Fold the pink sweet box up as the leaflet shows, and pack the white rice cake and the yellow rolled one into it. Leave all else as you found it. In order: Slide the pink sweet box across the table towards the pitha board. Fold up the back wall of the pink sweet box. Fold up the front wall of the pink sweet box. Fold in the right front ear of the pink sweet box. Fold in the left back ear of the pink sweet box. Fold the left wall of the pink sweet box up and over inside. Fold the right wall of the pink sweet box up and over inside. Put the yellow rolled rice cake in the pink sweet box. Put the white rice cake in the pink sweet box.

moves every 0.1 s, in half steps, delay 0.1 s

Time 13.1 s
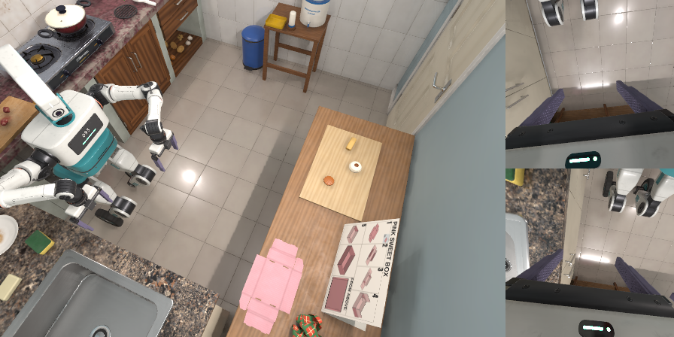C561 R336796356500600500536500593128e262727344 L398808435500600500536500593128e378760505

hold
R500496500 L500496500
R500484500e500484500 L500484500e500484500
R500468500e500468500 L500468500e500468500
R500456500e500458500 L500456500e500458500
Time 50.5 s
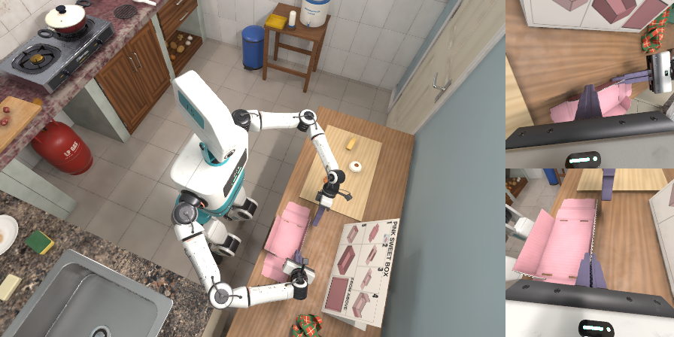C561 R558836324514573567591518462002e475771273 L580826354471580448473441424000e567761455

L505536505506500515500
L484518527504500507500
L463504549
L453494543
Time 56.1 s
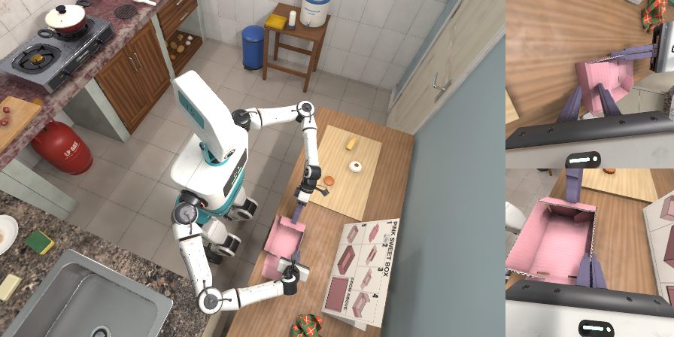C561 R557836324528574561592497462003e466771269 L554826359478583449467445423040e566754466

R501512504501502504500 L496516491534500487496e516458417
R501512504502502506500 L499520496535500485500
L500522500535502485492
L501524502536500487500
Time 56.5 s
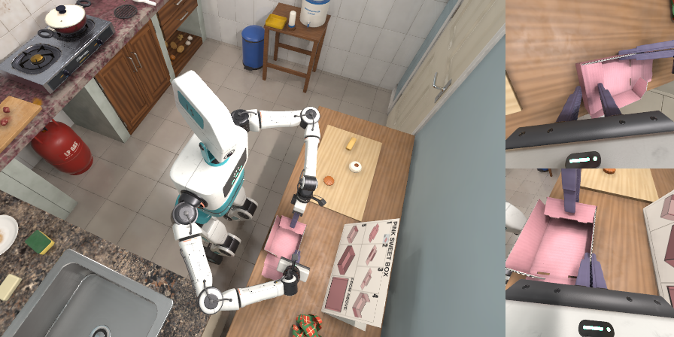C561 R557836324527574561592499462003e467771269 L553829357488595472462469413039e568746449

L503522503535500485489
R501512502501502502500 L503522503535500485500
L503524503532500488493
L503524505520500491500
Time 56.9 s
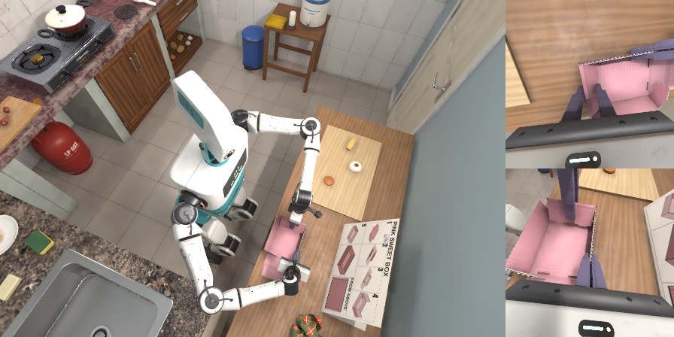C561 R557836324526574562592500462003e468771269 L554833358498600497461497408023e566743431

L503520503507500496490
L504514507500500500486
L505514511501502502490
L505512511502502499490
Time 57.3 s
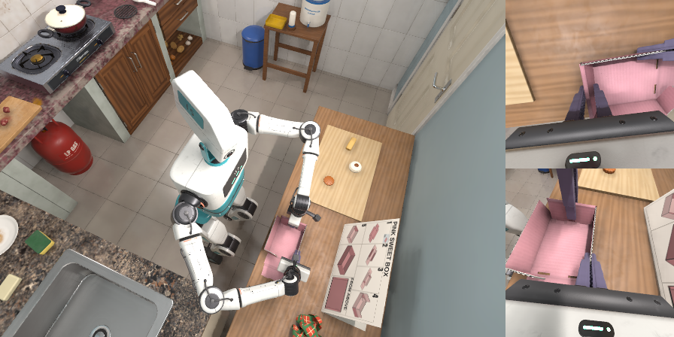C561 R557836324526574562592500462003e468771269 L554834358499600498461498408019e566743430

L505510511504502499491
L504508509506502498491
L504504509506500498491
R499512502500500500500
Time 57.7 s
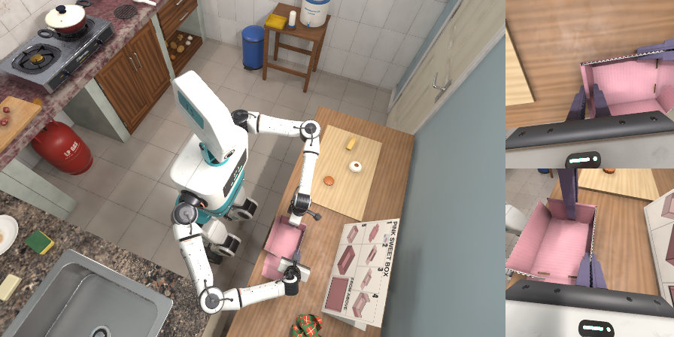C561 R557836324526574562592500461003e468771269 L554833359499600498461498408016e566743431

L504504507
hold
hold
hold
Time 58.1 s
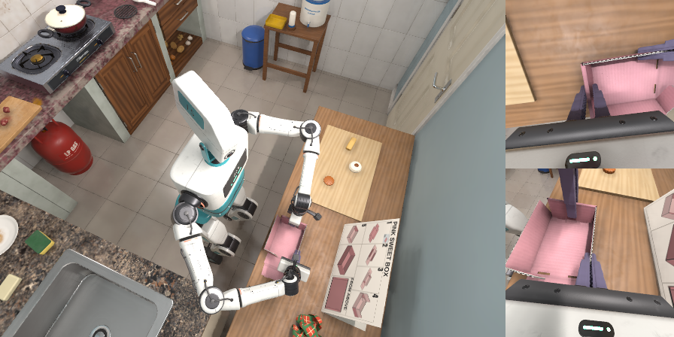C561 R557836324526574562592500462003e468771269 L554833359499600498461498408015e566743431

hold
hold
hold
L503500505
